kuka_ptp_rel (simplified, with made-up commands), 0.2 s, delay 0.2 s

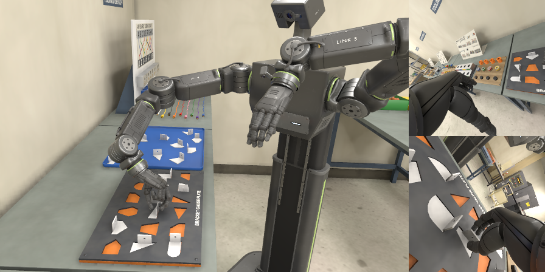R joints 82 38 -108 66 138 -68 -126, 536 -174 36, 19 20 -96, -66 75 3, 20, tips 12 23 105, 20 56 105, 5 55 105, -8 33 55, -18 33 49. L joints 142 40 -121 125 87 -67 82, 459 117 324, 0 0 -100, -100 0 0, 81, tips 13 10 103, 18 -89 104, 3 -90 105, -11 -90 102, -24 -88 86. Torso joints 759. Base. Camera 1067 445 571, -72 -60 -35, -65 76 4

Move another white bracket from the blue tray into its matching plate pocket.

R: PTP_REL {A1 1.66, A2 0.35, A3 -0.81, A4 0.96, A5 0.72, A6 -0.24, A7 0.66}
R: GRIP(19.7)
L: PTP_REL {A1 -0.07, A2 -0.02, A3 -0.04, A4 0.00, A5 -0.09, A6 0.05, A7 0.05}
